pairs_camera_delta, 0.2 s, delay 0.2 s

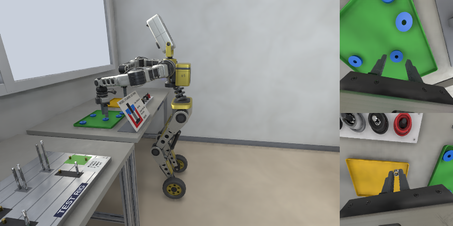R -364 -147 1431, -1 94 34, 16 34 -93, 14. L -426 6 1151, 0 94 34, 60 27 -75, 52. Base. Camera 449, 0 -94 -34

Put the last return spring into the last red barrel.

R: position x=+77 y=+7 z=-15 rotation rx=-0.3 ry=+0.6 rz=-0.2 grip=-3 | L: position x=+0 y=+0 z=+0
